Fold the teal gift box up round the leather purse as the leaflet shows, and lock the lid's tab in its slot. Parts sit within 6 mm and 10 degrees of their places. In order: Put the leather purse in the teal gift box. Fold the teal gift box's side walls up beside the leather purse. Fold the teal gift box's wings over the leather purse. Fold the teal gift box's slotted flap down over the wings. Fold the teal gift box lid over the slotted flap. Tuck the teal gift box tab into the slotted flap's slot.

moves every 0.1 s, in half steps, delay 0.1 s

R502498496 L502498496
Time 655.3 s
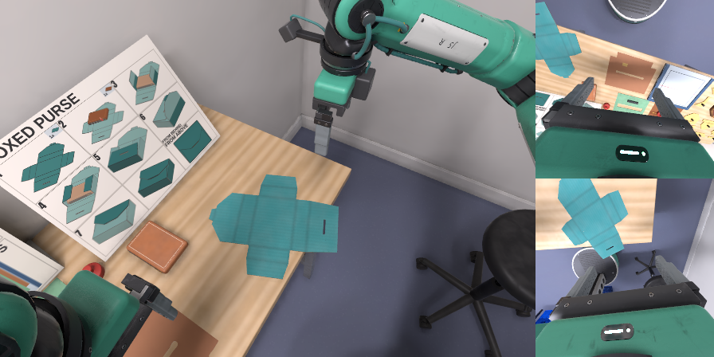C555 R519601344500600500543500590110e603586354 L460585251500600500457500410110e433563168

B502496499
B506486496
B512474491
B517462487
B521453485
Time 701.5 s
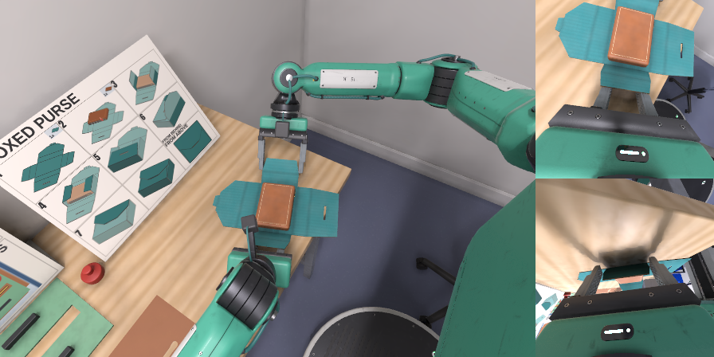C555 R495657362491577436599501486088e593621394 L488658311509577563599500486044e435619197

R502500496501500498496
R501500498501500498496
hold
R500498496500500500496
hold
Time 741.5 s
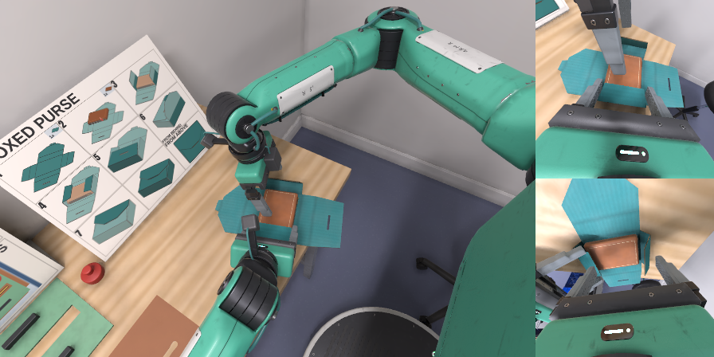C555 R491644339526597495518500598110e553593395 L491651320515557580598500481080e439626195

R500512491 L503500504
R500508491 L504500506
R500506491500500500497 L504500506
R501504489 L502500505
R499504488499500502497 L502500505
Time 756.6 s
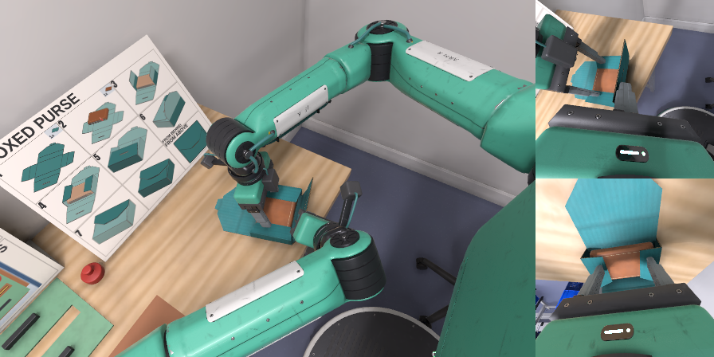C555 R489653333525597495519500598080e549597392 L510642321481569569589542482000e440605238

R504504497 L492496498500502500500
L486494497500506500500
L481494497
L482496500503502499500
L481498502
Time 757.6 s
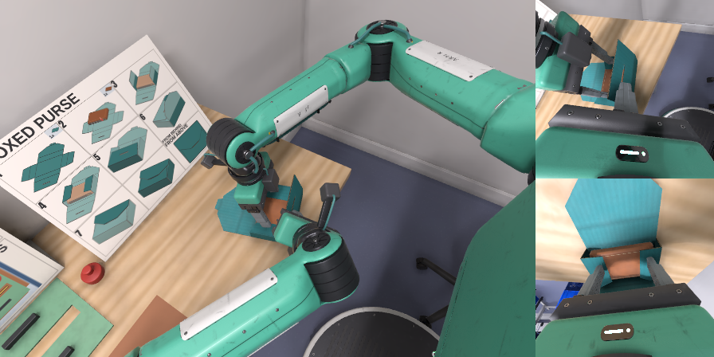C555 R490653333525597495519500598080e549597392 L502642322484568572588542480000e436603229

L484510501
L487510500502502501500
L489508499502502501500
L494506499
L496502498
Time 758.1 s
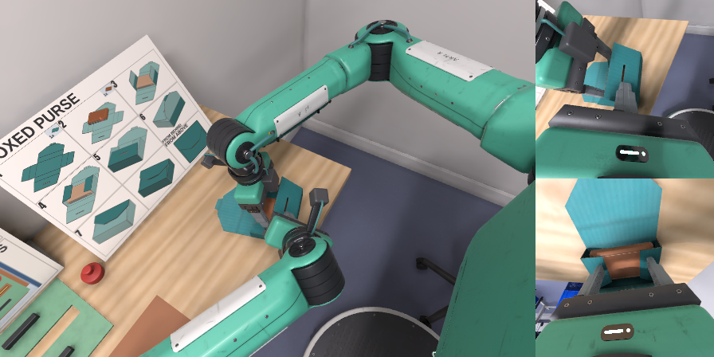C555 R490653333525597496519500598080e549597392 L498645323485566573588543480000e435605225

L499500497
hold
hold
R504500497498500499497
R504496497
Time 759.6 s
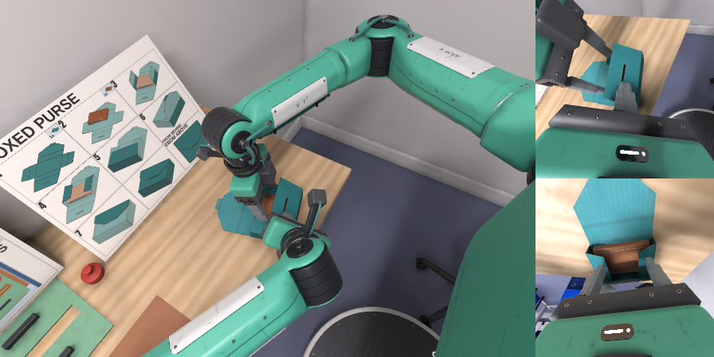C555 R488648334524597495519500598076e549595393 L498645323485566573588543480000e434605224

R476492504502500505500 L498502499
R470494505502500505500 L496506500
R466496505501500507497 L496508500
R463498506503502508500 L496510498501500498500
R462500505503502508497 L496510498e500500496
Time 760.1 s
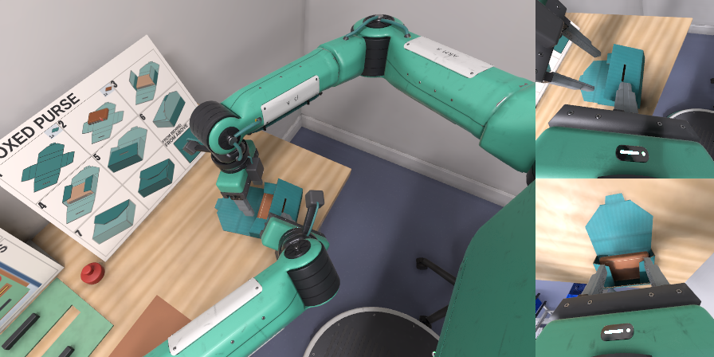C555 R480646336518598496520500598070e546594391 L497646323485566573588543480000e434605224

R459502506501500507500e479496489 L496510498
R458504508501500507497 L496508500
R458506508503502508500 L496508500
R458510508502502510497 L498508499
R458512508502500510500 L500508500
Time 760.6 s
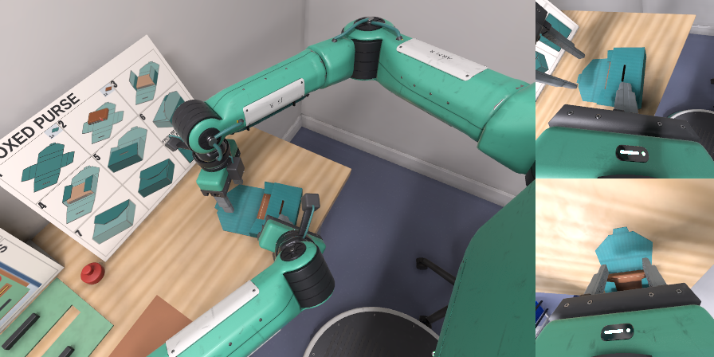C555 R468648338512599497521500598061e541593389 L496649323485566574588542480000e434606222

R463514506503500508497 L501508498
R466516505503502508500 L501506498
R471516504501502507497 L501506498
R476516504501500507500 L501504498
R480516504502500505497
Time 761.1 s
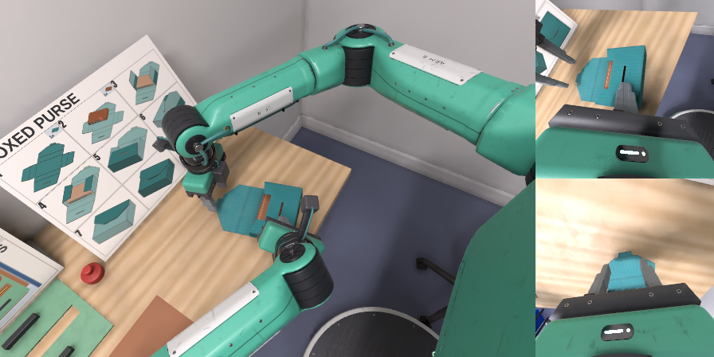C555 R458652340505600498522500598055e537595386 L496650323485566574588542480000e434607222

R486516502502500505500
R488514501502502505497
R493510501502502505500
R496504500501500503497
hold
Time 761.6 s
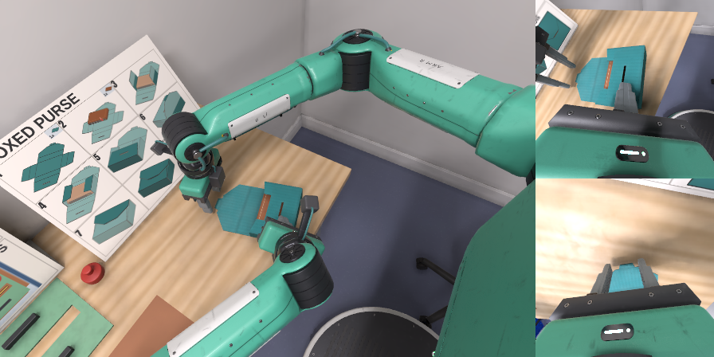C555 R455656341500600500523500597046e536597385 L496650323485566574588542480000e434607222

hold
hold
R503502499 L501504498
R503504499501500503500
R503506499501500503497
R503508499 L501506498
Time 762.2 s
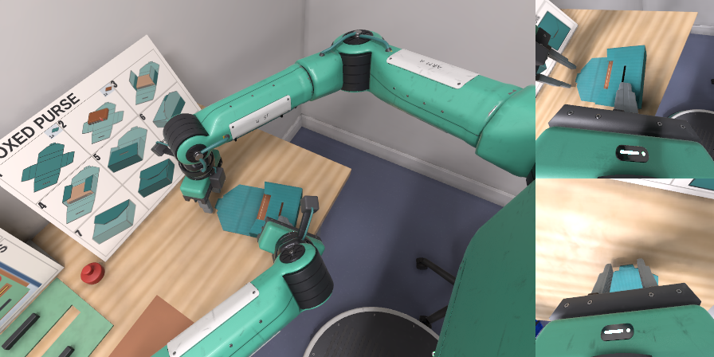C555 R455657341499600500522500598046e536598385 L496650323485566574588542480000e434607222

R503510499500502500500
R503510499
R502508501501500503500 L501504498
R502506501501500503500
hold
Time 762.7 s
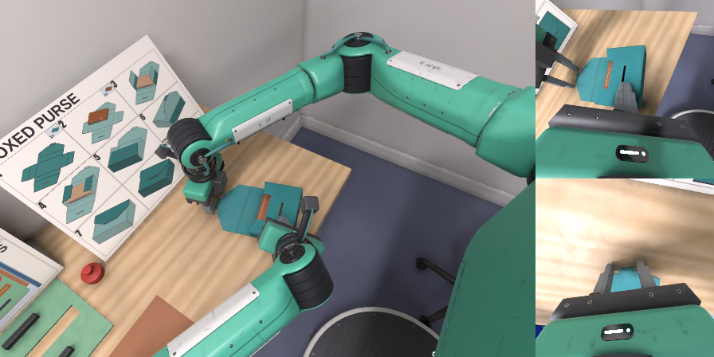C555 R455660341498600500523500597043e537599385 L496650323485566574588542480000e434607222

R501500498
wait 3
R502498501500500500497
hold
R501498498500500500497
hold
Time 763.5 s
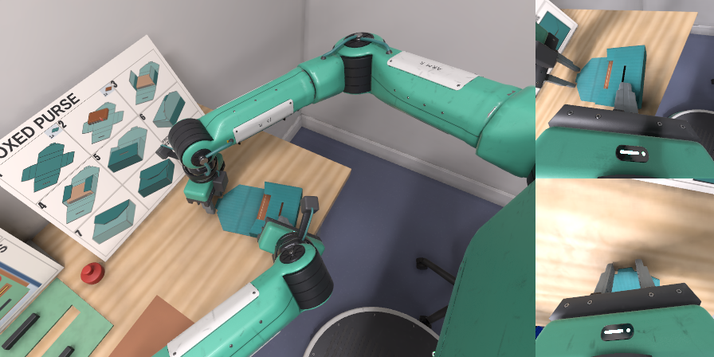C555 R455660341498600500523500597040e538599385 L496650323485566574588542480000e434607222

R501498498500500500497
hold
R502498501500500500497
hold
R501500498500500500497
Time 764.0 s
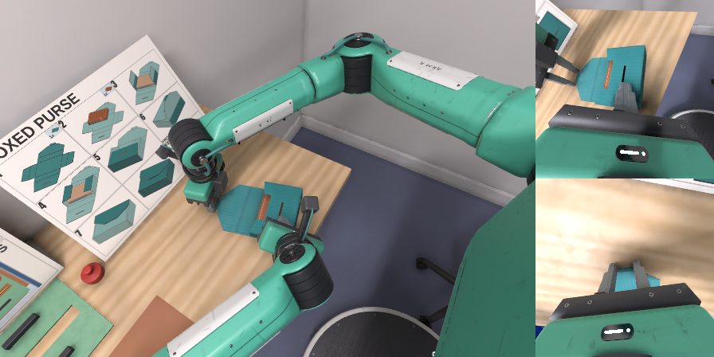C555 R455660341498600500523500597031e537599385 L496650323485566574588542480000e434607222

hold
R502498496500500500497
hold
hold
R503498499501500503500
R503496499500500504500
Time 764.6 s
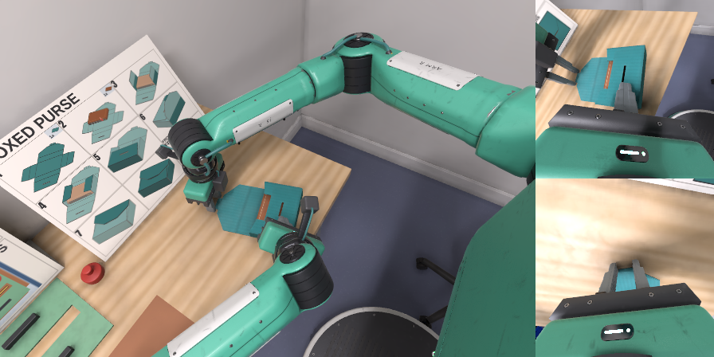C555 R455660341498600500523500597029e537599385 L496650323485566574588542480000e434607222

R504496497502500505500
R504494497503500508500
R504494497502500510500
R504494497502500510500
R504496497502500510500
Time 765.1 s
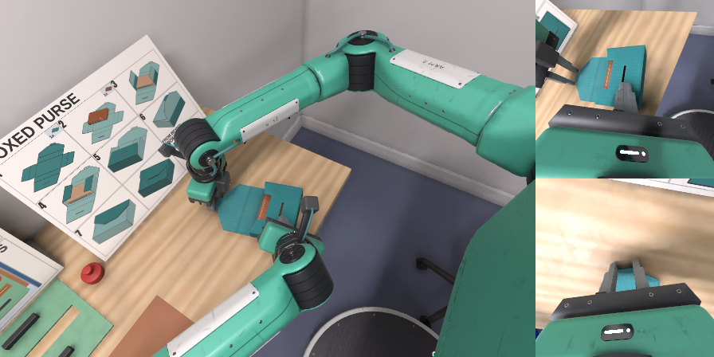C555 R455659341491600502523500597028e540599387 L496650323485566574588542480000e434607222

R504496496503500513500
R506496496504500511500
R506496496502500510500
R506496496501500507500
R506498496500500504500
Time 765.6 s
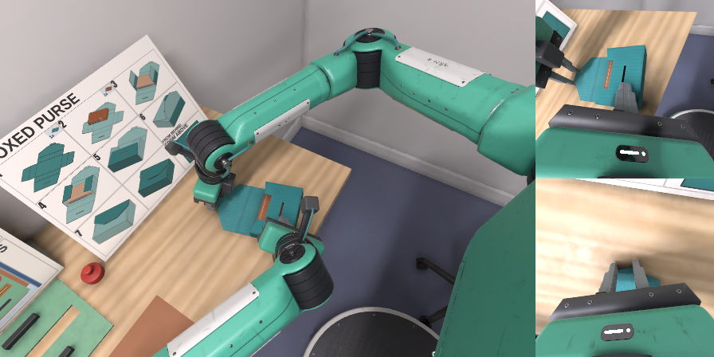C555 R455659341481598505523500597028e544599389 L496650323486566574589542480000e434607222

R501498498501500503497
hold
hold
R501498498500500500497
hold
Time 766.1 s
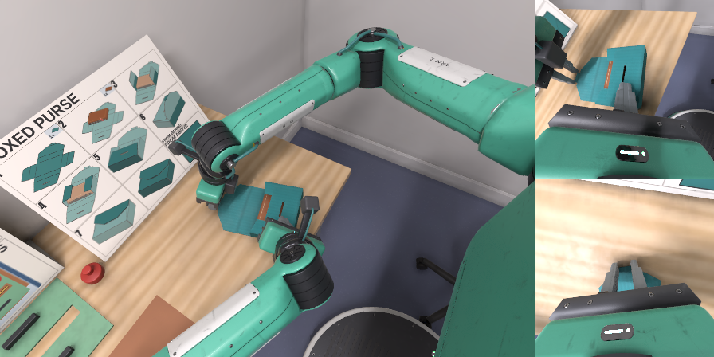C555 R456658341478597505523500597023e545599390 L496650323485566574588542480000e434607222

R501498498500500500497
L501498498500500500500
R501498498500500500497
R501498498
R501498498500500500497
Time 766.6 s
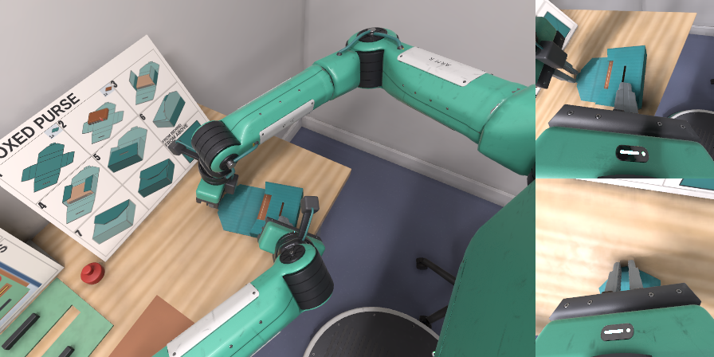C555 R456658341478598505523500597014e545599390 L496650323486566574589542480000e434607222

hold
R501498498500500500540
R503496499500504500540
R503492499500508500540
R503490499498518499532
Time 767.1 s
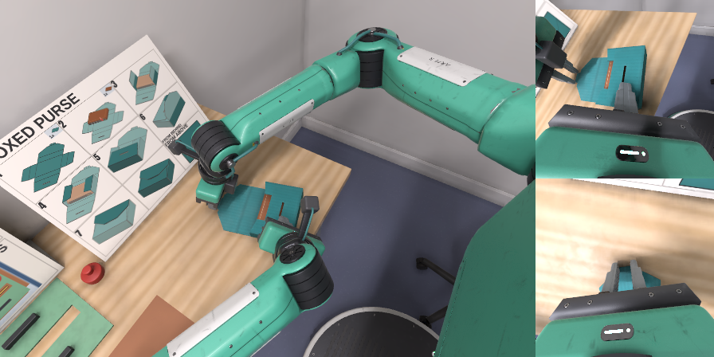C555 R456658341479598505524500597032e545599390 L496650323486566574589542480000e434607222

R504488497497526496500
R504488497497530496500
R503488499497532496500
R505488498496532496500
R505488498496532496500
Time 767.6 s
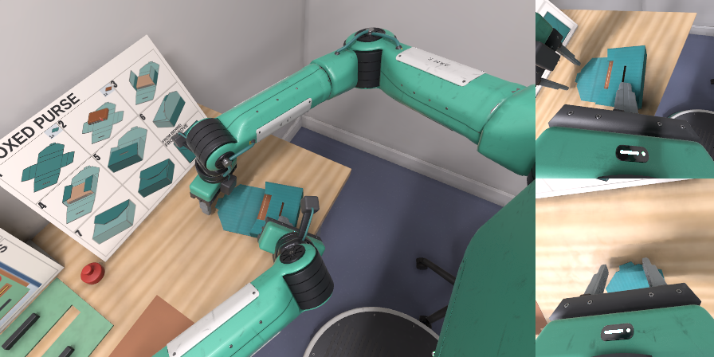C555 R456656341482598507546502589064e543599389 L496650323486566574589542480000e434607222

R507490499497532496500
R508492497497532496500
R508492497496530498500
R508494497496530498500
R509496496496532496500
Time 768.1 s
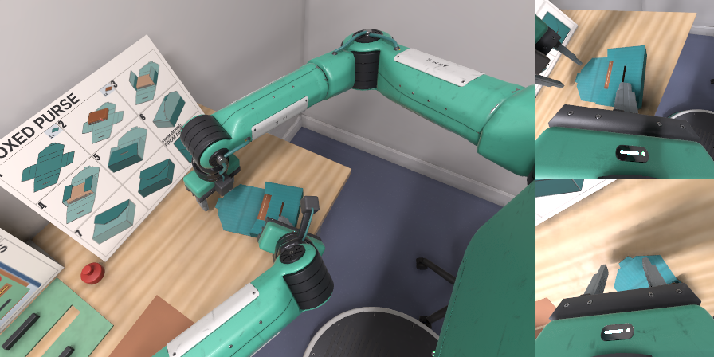C555 R458653341488599508571503571064e542599388 L496650323486566574589542480000e434607222

R509498496496532496500
R509498496497530496500
R509498496497530496500
R509500496497532496500
R509502496497532496500
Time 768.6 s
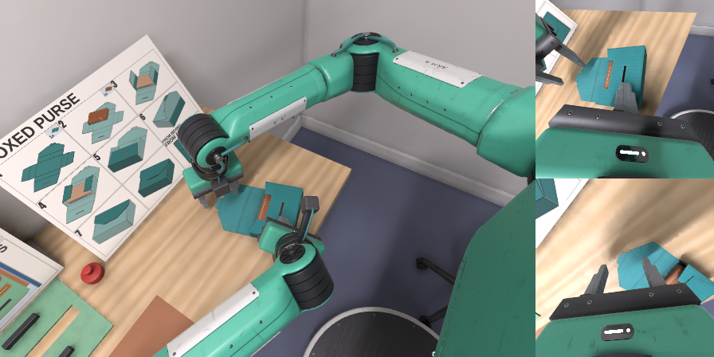C555 R460653340494600507589502546064e541601387 L496650323486566574589542480000e434607222

R508504497495530497500
R506504496495530497500
R506504496497532496500
R506506496497532496500
R506506496497530496500
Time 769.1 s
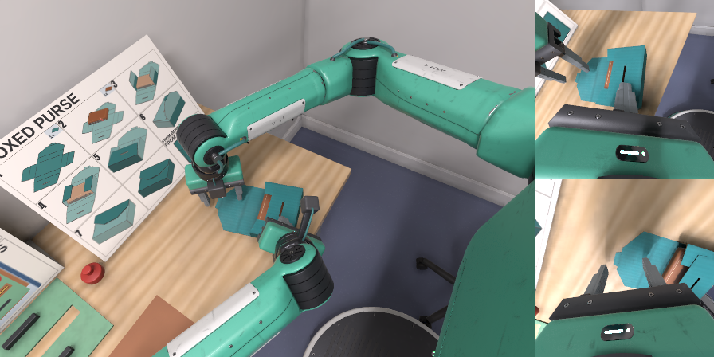C555 R462654339499600505598500518064e541603387 L496650323486566574589542480000e434607222

R506506496497530496500
R504506497497532496500
R504506497496532498500
R502506496496528498500
R502506496497522496500
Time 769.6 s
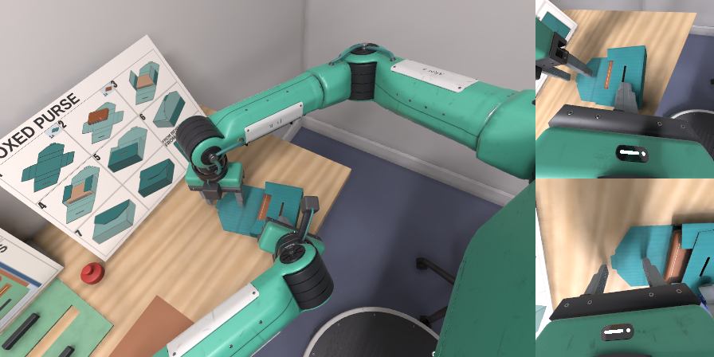C555 R463656339503600501599497488064e541605386 L496650323486566574589542480000e434607222

R501504498499512497500
R501500498500504500500
hold
hold
R503500499
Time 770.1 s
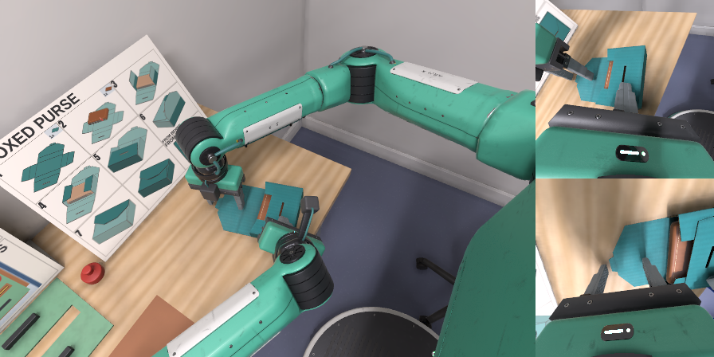C555 R463658339504600499597496477064e541607385 L496650323486566574589542480000e434607222

hold
R503502499
R504504500
R504506500
R503506499
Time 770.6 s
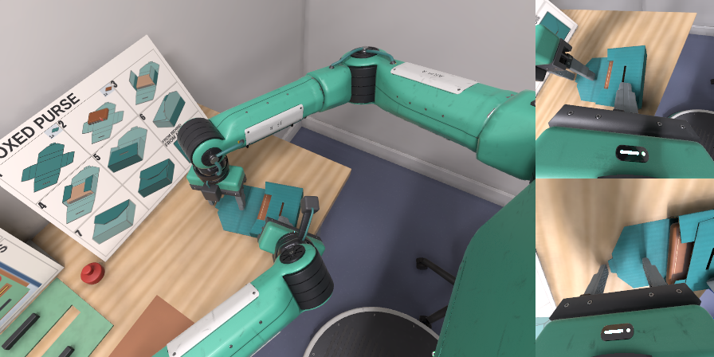C555 R464659339504600499597496477064e542607386 L496650323486566574589542480000e434607222

R502504501
R503502499
hold
R501500498
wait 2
R501498498500500500497
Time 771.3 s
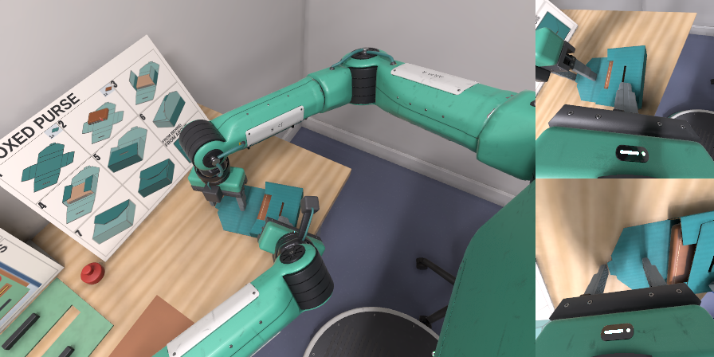C555 R464660339504600499597496477064e542608386 L496650323486566574589542480000e434607222

R501498498500500500496
hold
R503498499500500500497
hold
R503498499500500500497
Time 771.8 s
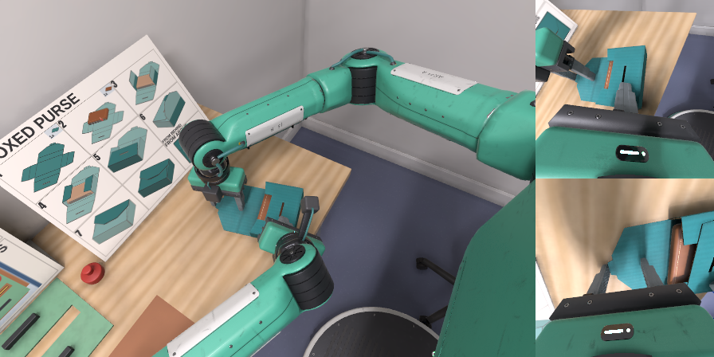C555 R464660339504600499597496477058e542608386 L496650323486566574589542480000e434607222

hold
R502498496500500500497
hold
R504498497500500500497
hold
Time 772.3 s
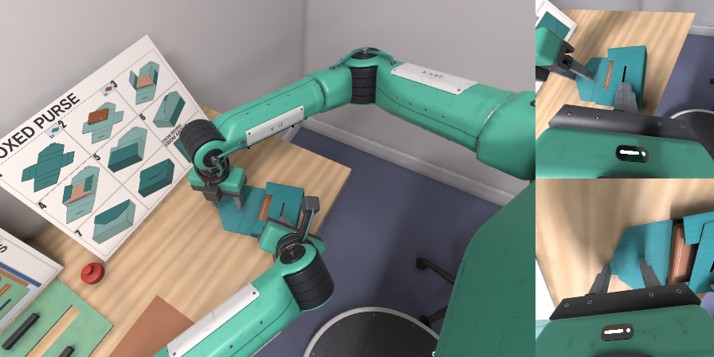C555 R464660339504600499597496477053e542608386 L496650323486566574589542480000e434607222

R504498497498500499497
hold
R504500497501498498497
hold
R504500496498500499497
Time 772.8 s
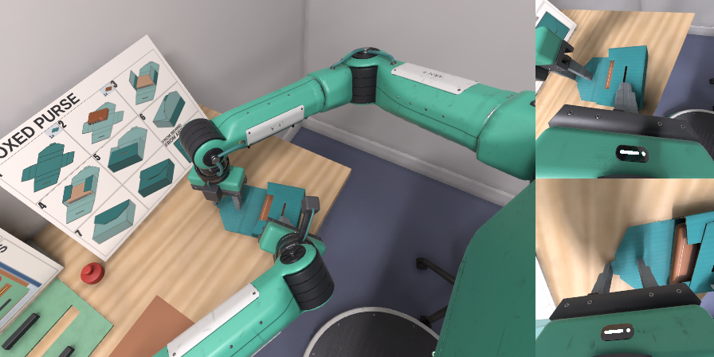C555 R463660339504600499597496477046e542608386 L496650323486566574589542480000e434607222

R504498496498500499500
hold
hold
R504500497501500498497
R504500497501500498496
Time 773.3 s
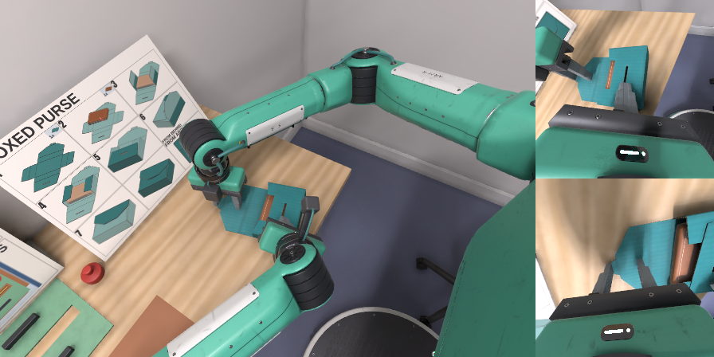C555 R464660339504600499597496477044e542608386 L496650323486566574589542480000e434607222

hold
hold
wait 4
R506496496
hold
R506496496
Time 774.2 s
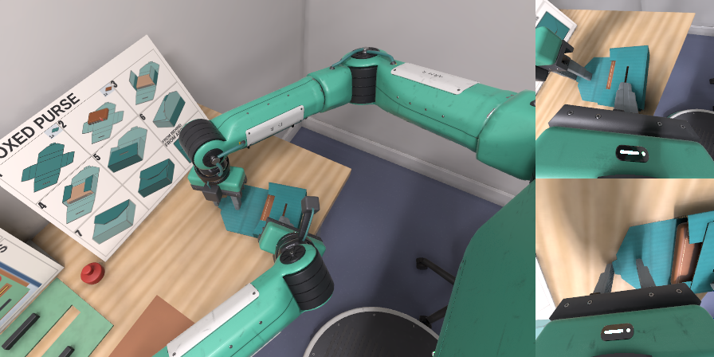C555 R464659339504600500597496477041e542607386 L496650323486566574589542480000e434607222

R505496498498498499497
R505494498
hold
R504496496
R506496496
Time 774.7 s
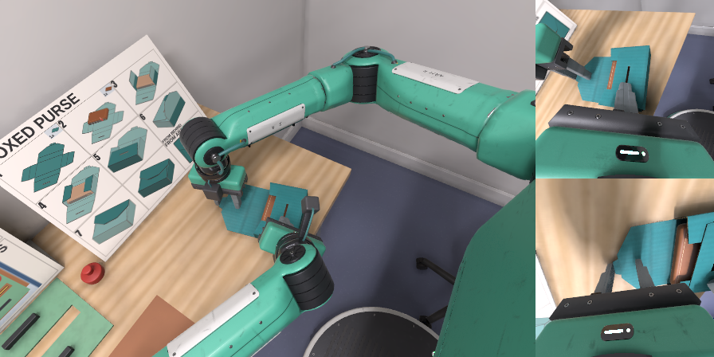C555 R464659339504600499597496477039e543607386 L496650323486566574589542480000e434607222

R506496496
hold
R504496496
hold
hold
hold
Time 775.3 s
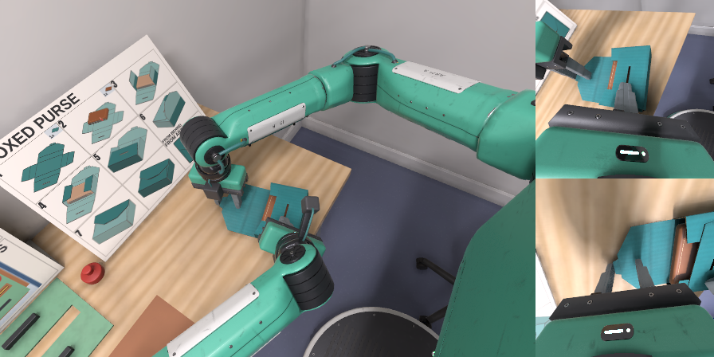C555 R464658339504600499597496477039e543607386 L496650323486566574589542480000e434607222

R504500496501500503500
R506502496503500508500
R506502496502498510500
R504502496502498510500
R504502496503500508500
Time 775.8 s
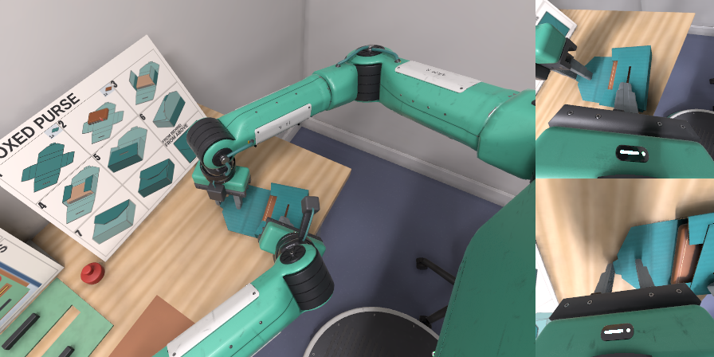C555 R465658339497600501597503477039e545607387 L496650323486566574589542480000e434607222

R504502496501500507500
R506502496501500507500
R506502496502500505500
R506502496500500504500
R506502496500498504500
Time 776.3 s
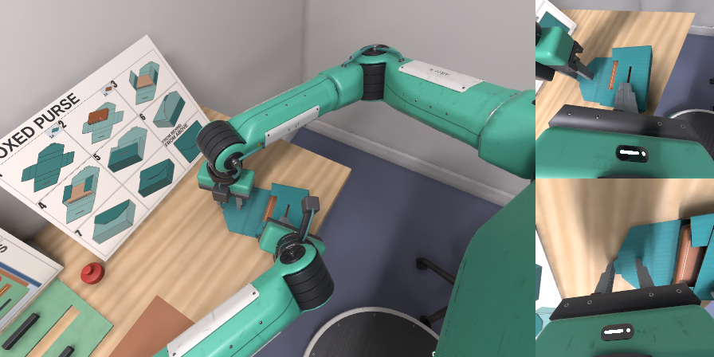C555 R465659339490599503597510477039e548608389 L496650323486566574589542480000e434607222

R507502495501498503500
R509502496501500503500
R507502495501500503500
R506502496501500503500
R506502496
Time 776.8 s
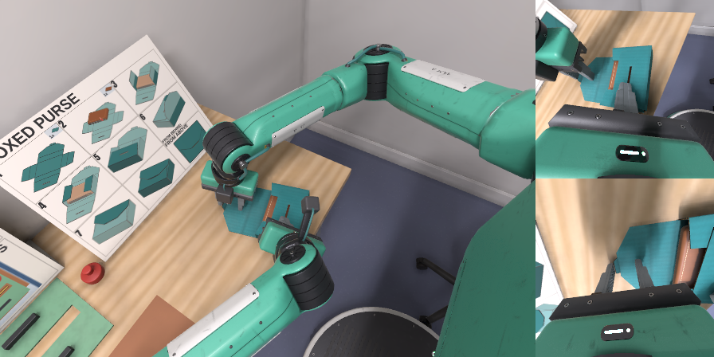C555 R466659339486599504596514477038e550608389 L496650323486566574589542480000e434607222

R506502496499498502500
hold
R504502496500500500500
hold
hold
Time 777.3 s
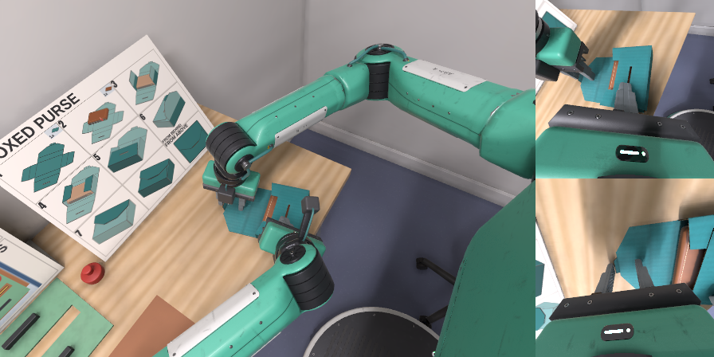C555 R466659339484599504596516477038e551609390 L496650323486566574589542480000e434607222

R506502496
hold
R508500497
R509500496
R509500496
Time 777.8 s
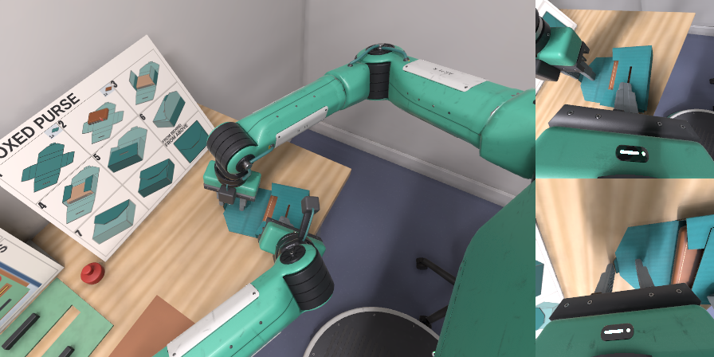C555 R466659339484599504596516477039e551609390 L496650323486566574589542480000e434607222

R506498496499500497500
R505498498
R505498498499500497500
R505500498500500496500
R504500497
